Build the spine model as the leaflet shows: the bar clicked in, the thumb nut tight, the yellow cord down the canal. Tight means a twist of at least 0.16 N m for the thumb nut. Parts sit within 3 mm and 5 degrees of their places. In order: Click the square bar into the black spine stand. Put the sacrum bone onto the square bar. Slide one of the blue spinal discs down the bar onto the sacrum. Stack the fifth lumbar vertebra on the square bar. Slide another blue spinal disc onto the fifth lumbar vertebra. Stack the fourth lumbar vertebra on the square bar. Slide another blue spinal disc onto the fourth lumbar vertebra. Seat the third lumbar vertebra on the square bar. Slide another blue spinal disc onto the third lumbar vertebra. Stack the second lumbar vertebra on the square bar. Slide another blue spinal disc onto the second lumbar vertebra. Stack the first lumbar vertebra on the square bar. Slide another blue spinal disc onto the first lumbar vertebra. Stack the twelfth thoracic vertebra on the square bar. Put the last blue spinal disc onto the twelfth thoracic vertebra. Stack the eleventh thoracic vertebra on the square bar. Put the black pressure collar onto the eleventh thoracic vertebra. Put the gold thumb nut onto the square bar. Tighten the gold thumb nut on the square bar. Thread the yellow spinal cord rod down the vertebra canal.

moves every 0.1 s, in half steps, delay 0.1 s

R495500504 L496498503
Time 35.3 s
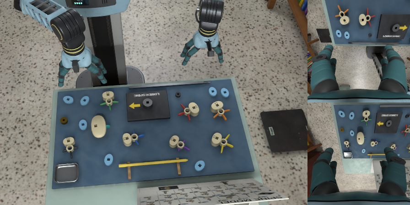C558 R450719405500600500599500511112t519434631i519566631m481566631r481434631e405690462 L548744448500600500401500489112t519566631i519434631m481434631r481566631e555683525

B502504500
B508513500
L502500501 B516526499
R507502499 B524538498
B529547498
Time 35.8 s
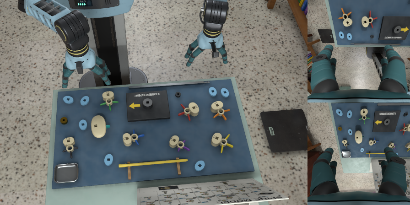C558 R455718403501600500599499511112t519434631i519566631m481566631r481434631e411690460 L553743445500600500401500489112t519566631i519434631m481434631r481566631e560683522

B532551498
B532552498
B530548498
B526541499
B519531499
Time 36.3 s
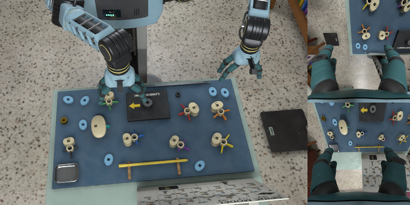C558 R484719389499600500599501510112t519434631i519566631m481566631r481434631e437690448 L582745431500600500401500490112t519566631i519434631m481434631r481566631e587683509

B511518499
hold
hold
hold
hold
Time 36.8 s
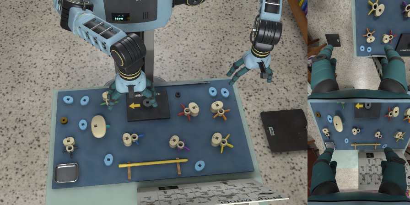C558 R489718385500600500599500510112t519434631i519566631m481566631r481434631e445690443 L588744428500600500401500490112t519566631i519434631m481434631r481566631e596683504

hold
hold
hold
hold
hold
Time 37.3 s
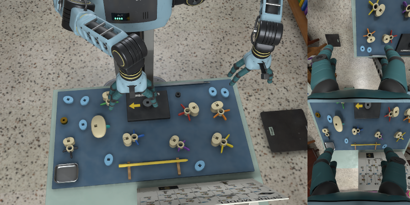C558 R490719386500600500599500510112t519434631i519566631m481566631r481434631e446690443 L588745427500600500401500490112t519566631i519434631m481434631r481566631e596683504

hold
hold
hold
R495508504e503512499 L496506503e499508497
R495524504e503526499 L496522503e499524497
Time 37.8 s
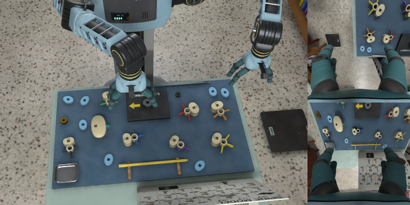C558 R490719386500600500599500510112t519434631i519566631m481566631r481434631e446690443 L588744428500600500401500490112t519566631i519434631m481434631r481566631e596683504

R495544504e498542499 L496542503e500540496
R495558504e493552496 L499558502e500552496
R496564503e491556495 L499564502e502558496
R495560504e495556497 L498558504e502556496
R495554504e503556499 L496552503e499554497
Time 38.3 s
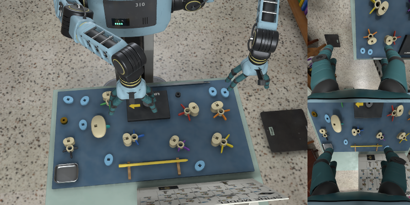C558 R489729386500600500599500510112t519434631i519566631m481566631r481434631e444697443 L588754428500600500401500490112t519566631i519434631m481434631r481566631e596691504

R495540504e520558506 L496538503e496550498
R497524505e520542506
hold
hold
hold
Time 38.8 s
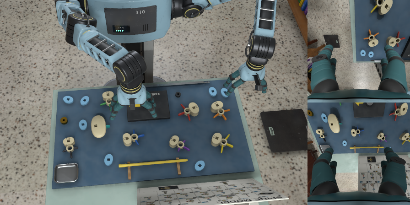C558 R490735386500600500599500510112t519434631i519566631m481566631r481434631e446706443 L588760428500600500401500490112t519566631i519434631m481434631r481566631e595700504

hold
E497498
R496500503 L499500502 E479485
E452466
E428449
E421445
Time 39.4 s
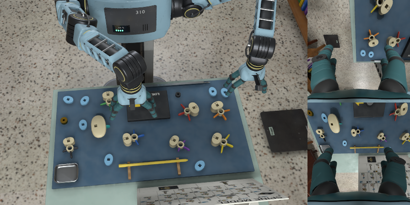C558 R489735386500600500599500510112t519434631i519566631m481566631r481434631e446707443 L588760428500600500401500490112t519566631i519434631m481434631r481566631e595700504

E439457
hold
hold
hold
hold
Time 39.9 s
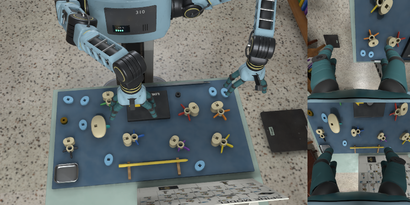C558 R489735386500600500599500510112t519434631i519566631m481566631r481434631e446707443 L588761428500600500401500490112t519566631i519434631m481434631r481566631e595700504

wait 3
L499498504
L503496508500496500500
L512494518500490500500
L520492529500482502500
L527492540498474502500
L532494551499468504500
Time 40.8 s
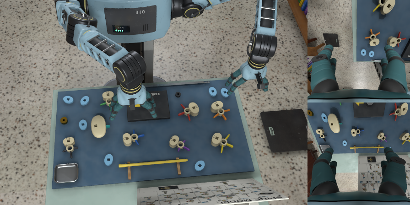C558 R489735386500600500599500510112t519434631i519566631m481566631r481434631e446707443 L590760429499600500401499485112t519566631i519434631m481434631r481566631e596701506

L531498559499462506500e519534555
L526504562501460508500e523546557
L516510561503458510500e525560556
L505516557504460513500e524568548
L489522549504464515500e524576535
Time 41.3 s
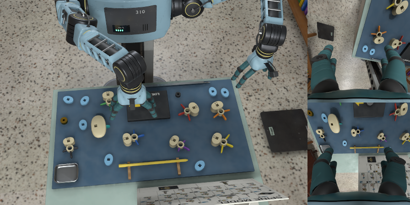C558 R489735386500600500599500510112t519434631i519566631m481566631r481434631e446707443 L596760440494600498408494461112t519566631i519434631m481434631r481566631e601708518

L475526539506468515500e523582521
L460524525506472513500e524584505
L450522513509478509500e522582485
L441514502507484505500e520578470
L438508496506490501500e518568458
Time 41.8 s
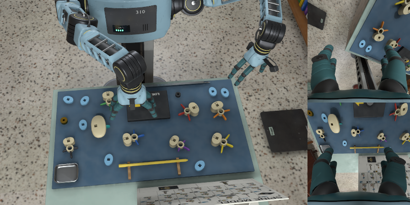C558 R489735386500600500599500510112t519434631i519566631m481566631r481434631e446707443 L591765447485599499421487441112t519566631i519434631m481434631r481566631e605724523

L437498492505494495500e515556450
L439490490503496490500
L443486488502496486500
L451482489500496484500
L461482491500498484500e501510450
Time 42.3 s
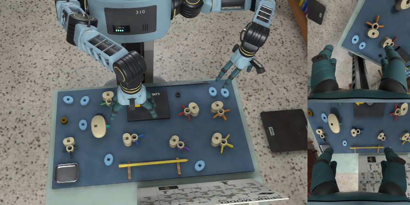C558 R489735386500600500599500510112t519434631i519566631m481566631r481434631e446707443 L579765446489599501424492436112t519566631i519434631m481434631r481566631e607734515

Re500500500 L469480492500498486500e499498460
L476484495500498488500
L482486498497498490500
hold
hold
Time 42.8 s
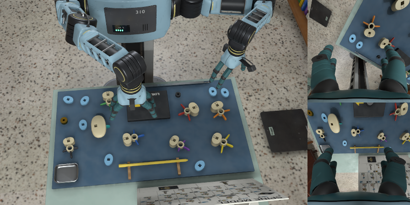C558 R489735386500600500599500510112t519434631i519566631m481566631r481434631e446706443 L574762444499600500424499435112t519566631i519434631m481434631r481566631e607735507

hold
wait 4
L496496503
hold
hold
hold
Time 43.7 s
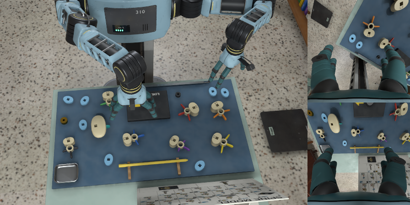C558 R489735386500600500599500510112t519434631i519566631m481566631r481434631e446706443 L573761444500600500424500434112t519566631i519434631m481434631r481566631e607734506

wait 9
R505514521500496500500t500504500i500496500m500496500r500504500
R517530541500490500500t500512500i500488500m500488500r500512500
R531554571500472500500
R540572592500454498500t500511500i500489500m500489500r500511500
R550584610500436498500t500511499i500490499m500490499r500510499
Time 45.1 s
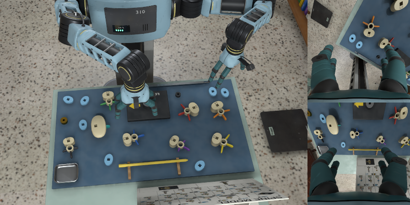C558 R492739390499600500599501515097t519444631i519557632m481557632r481443632e439704442 L573761444500600500424500435112t519566631i519434631m481434631r481566631e607734506

R553590616500426498500t500511497i500489499m500489499r500511499
R557592619502420498500t500511491i500489494m500489494r500511494
R557592619502418498500t500517483i500487487m500487487r500513487
R557592617502418500500t500515484i500484483m500484483r500516483
R557592617502418500500t500512488i500486485m500486485r500514485
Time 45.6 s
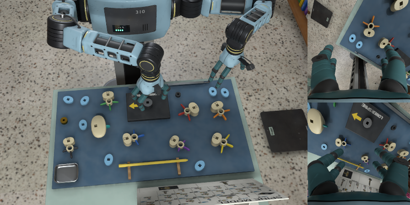C558 R503757412500600499580501560063t519462623i519541627m481541627r481459627e432705440 L573761444500600500424500434112t519566631i519434631m481434631r481566631e607734506

R557592617502418500500t500509493i500490489m500490489r500510489
R557592617502420498500t500508496i500492493m500492493r500508493
R557592617502420498500t500508498i500492496m500492496r500508496
R557592617502420498500t500503499i500491498m500491498r500509498
R555592616502424498500t500502498i500499499m500499499r500501499
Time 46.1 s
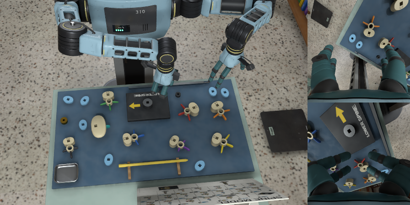C558 R516776435499600499534501594030t519479610i519524610m481524610r481476610e440712438 L573761444500600500424500435112t519566631i519434631m481434631r481566631e607734506

R554588612500432498500t500507496i500493495m500493495r500507495
R546576597500450498500t500502499i500496498m500496498r500504498
R536558575500470498500t500504498i500491495m500491495r500509495
R522536547t500498502i500501502m500501502r500499502
Rt500498502i500502502m500502502r500498502
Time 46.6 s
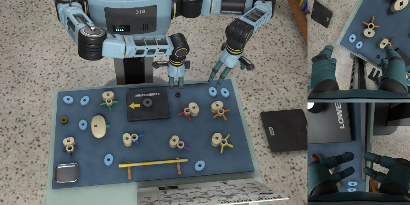C558 R526793456499600500491500600016t519484607i519516607m481516607r481484607e454720441 L573761444500600500424500434112t519566631i519434631m481434631r481566631e607734506

hold
hold
hold
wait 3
R496498501
hold
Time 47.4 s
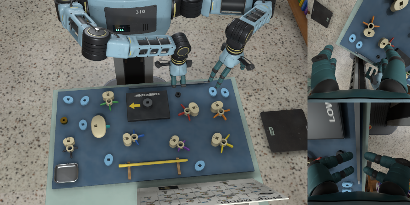C558 R528795459500600500490500599020t519482609i519518609m481518609r481482609e456721442 L573761444500600500424500434112t519566631i519434631m481434631r481566631e607734506

hold
hold
R498516502
R500532500
R500546500
R500548498
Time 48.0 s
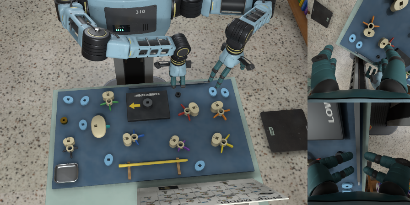C558 R528797459500600500490500599020t519482609i519518609m481518609r481482609e456722442 L573761444500600500424500435112t519566631i519434631m481434631r481566631e607734506

R500542500
R498534500
R500520502
R498510502
hold
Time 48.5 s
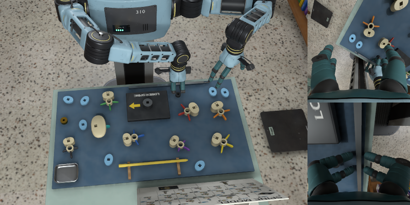C558 R528806458500600500490500599020t519482609i519518609m481518609r481482609e457726442 L573761444500600500424500435112t519566631i519434631m481434631r481566631e607734506

hold
Rt500505500i500495500m500495500r500505500
hold
hold
Rt500505500i500500501m500501500r500504500
Rt500504500i500501500m500501500r500504500
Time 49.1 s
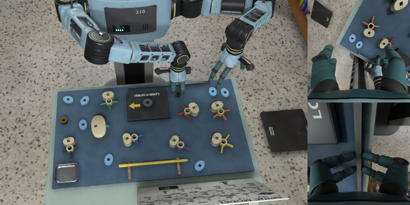C558 R528806459500600500490500599012t519486609i519514609m481515609r481486609e457726442 L573761444500600500424500434112t519566631i519434631m481434631r481566631e607734506

Rt500499500r500504500
Rr500505500
hold
Rt500505498i500493496m500493496r500505497
Rt500510494i500486490m500486490r500511491
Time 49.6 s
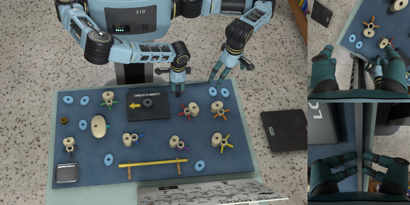C558 R528806458500600500490500599012t519487608i519516609m481516609r481490609e457726442 L573761444500600500424500435112t519566631i519434631m481434631r481566631e607734506

Rt500513491i500482485m500482485r500515486
Rt500509493i500484486m500484486
R498486498t500507495i500485487m500485487r500513489
R498466498r500512490
R496440497501500496500
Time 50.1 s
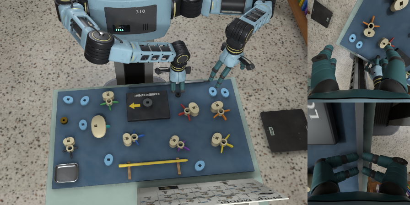C558 R528806459500600500490500599004t519493606i519513608m481513608r481493606e458726442 L573761444500600500424500434112t519566631i519434631m481434631r481566631e607734506

R494420501502500488500m500485488
R484402502504500470500
R470390500505500448500
R456384496507500430500
R446382495509500420500
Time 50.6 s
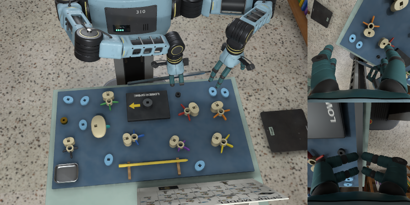C558 R527791459514599501490500599004t519492606i519512608m481513607r481493606e447719438 L573761444499600500424499435112t519566631i519434631m481434631r481566631e607734506

R443384492511498419500
R443386488511498417500
R444390478511498417500
R446394469511498417500
R447400457511498415500
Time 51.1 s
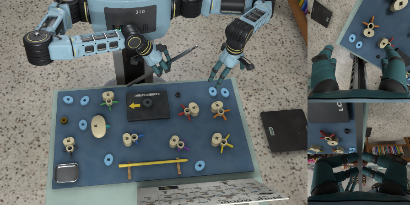C558 R518769457561579506490500599004t519492606i519512608m481513607r481493606e407720434 L573761444499600500424499435112t519566631i519434631m481434631r481566631e607734506

R449406445511500415500
R450412435509500414500
R452418423509500414500
R453430415508502426500
R454446409505504444500
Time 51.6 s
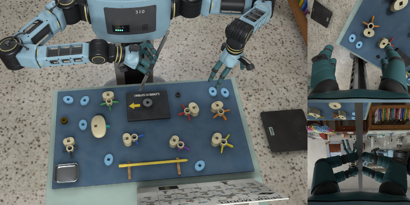C558 R508746446596526512488500599004t519492606i519512607m481513607r481493606e380741445 L573761444500600500424500435112t519566631i519434631m481434631r481566631e607734506

R462474422505504464500
R477508448503502480500
R489526476
R495524491
R498512500
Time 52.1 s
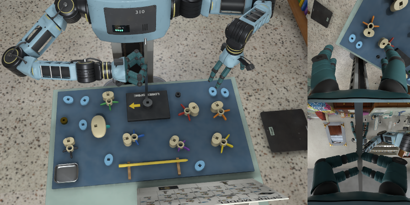C558 R502742432599501511489500599004t519492606i519512607m481513607r481493606e377760452 L573761444500600500424500435112t519566631i519434631m481434631r481566631e607734506

hold
hold
hold
R500500500500498500500
R502502498500496500500
R503502496500492502500
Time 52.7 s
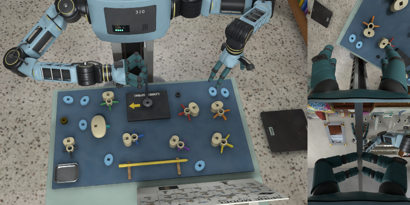C558 R502743432599500511489500599004t519492606i519512607m481513607r481493606e377762452 L573761444500600500424500435112t519566631i519434631m481434631r481566631e607734506

R504502497500492502500
hold
hold
hold
hold
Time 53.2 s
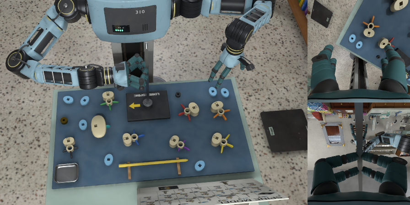C558 R503744431599501515485500599004t519492606i519512607m481513607r481493606e380763451 L573761444500600500424500435112t519566631i519434631m481434631r481566631e607734506

R498500502
R498500502502500500500
hold
R497500504
R497502504502500500500
R497506504
R498508502
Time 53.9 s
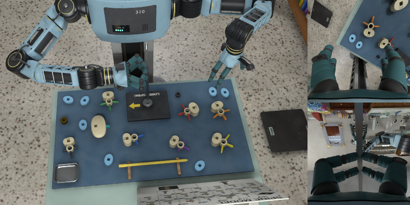C558 R503745431599500515485499599004t519492606i519512607m481513607r481493606e380763451 L573761444500600500424500435112t519566631i519434631m481434631r481566631e607734506

R498508502
R498506502i500485487r500512491
hold
hold
hold
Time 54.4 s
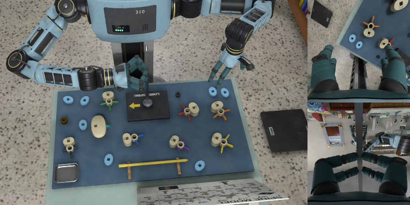C558 R503746431599500515485498599004t519492606i519512607m481513607r481493606e380764452 L573761444500600500424500435112t519566631i519434631m481434631r481566631e607734506

R497508504
R497520504
R498528502
R498530502
R498524502500500502500
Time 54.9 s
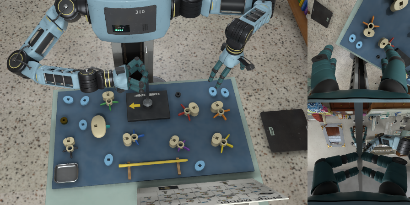C558 R502749431599500515485498599004t519492606i519512607m481513607r481493607e379766453 L573761444500600500424500435112t519566631i519434631m481434631r481566631e607734506

R498518502
R498514502500502502500
R498510502500506500500
R498508502500510500500
R498506502500512500500
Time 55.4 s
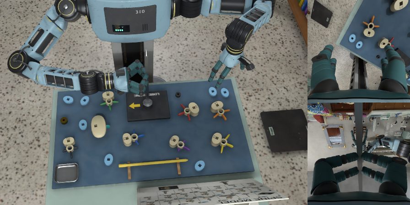C558 R502753431599501514486498599004t519492606i519512607m481513607r481493607e379767454 L573761444500600500424500435112t519566631i519434631m481434631r481566631e607734506

R498506502500502502500
R500506502500490500500
R500506502500480500500
R499504504500480500500
R497504504500492500500t500508494i500486488r500513488
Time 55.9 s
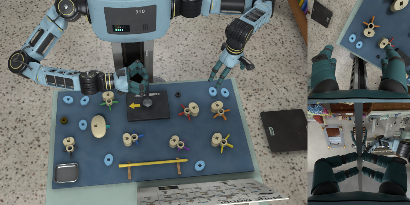C558 R503753431599501517483498599004t519492606i519512607m481512607r481493607e380767454 L573761444500600500424500434112t519566631i519434631m481434631r481566631e607734506

R496504501500504500500
R496504501500510498500
hold
hold
hold
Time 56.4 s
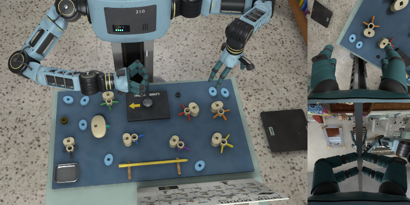C558 R503753431599501515485498599004t519492606i519512608m481513607r481493607e380767454 L573761444500600500424500435112t519566631i519434631m481434631r481566631e607734506

hold
R496502503
R496498503
R496496503i500485487r500512489
R496494503
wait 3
Rt500506498i500487491m500486491r500511494
Rt500495513i500498509m500498509r500500511
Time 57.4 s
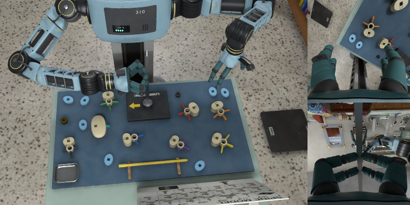C558 R503753431599501515485498599004t519492606i519512608m481513607r481493607e379767454 L573761444500600500424500435112t519566631i519434631m481434631r481566631e607734506

Rt500474524i500524524m500523524r500473525
R500496502t500450524i500543524m500542524r500452524
Rt500451513i500548515m500547515r500449515
Rt500467502i500534504
hold
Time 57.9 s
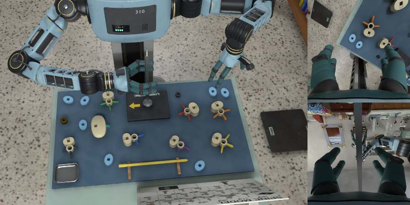C558 R502752431599501515485498599079t519449634i519545633m481545633r481456633e379767454 L573761444500600500424500434112t519566631i519434631m481434631r481566631e607734506

Rt500494498i500511498m500511498r500489498
hold
R486500502
R462500499t500499500
R435508503500494502500
